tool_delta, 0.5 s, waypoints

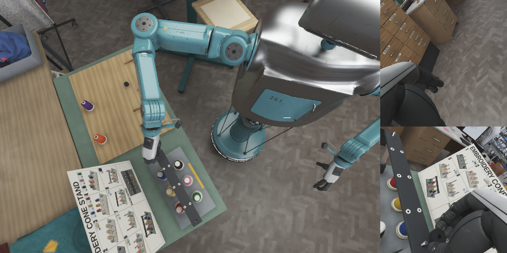R -156 713 117, 0 100 0, -35 0 -94, 19, tips 16 29 124, 21 65 125, 4 63 125. L 609 942 42, 0 100 0, 28 0 96, 96, tips 15 12 123, 21 -106 124, 4 -106 125. Base. Camera 928, -3 95 31, 100 3 0

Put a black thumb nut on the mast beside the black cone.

R500499508500500500485t501513496i499490497m500494498 L500500500 B500500500
